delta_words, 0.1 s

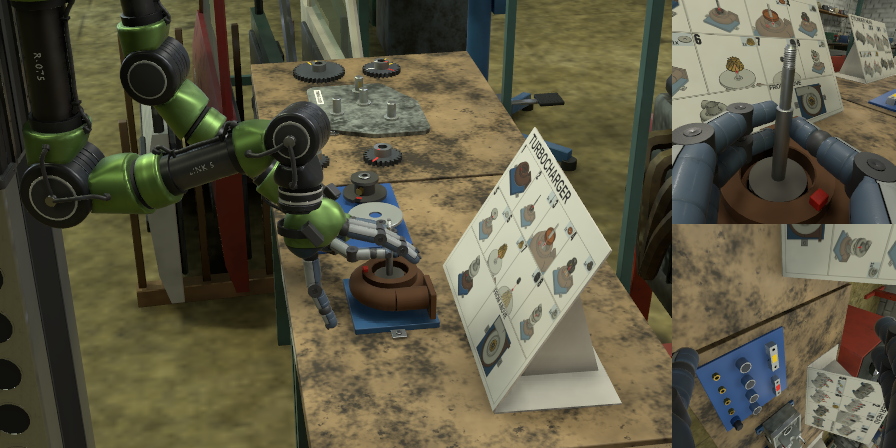R 28 807 1309, 64 76 -11, 77 -63 13, 126, tips 0 -75 146, 12 74 147, -12 74 147. L 64 918 1602, 82 0 -58, -58 2 -82, 6, tips 0 11 145, 12 -12 146, -12 -12 146. Base. Camera 1028, -1 48 88, 100 2 0

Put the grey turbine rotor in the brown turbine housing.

R right 0i500500500m500500500 L right 1 down 6 close 6t500490496i500510496m500511495 B500500500
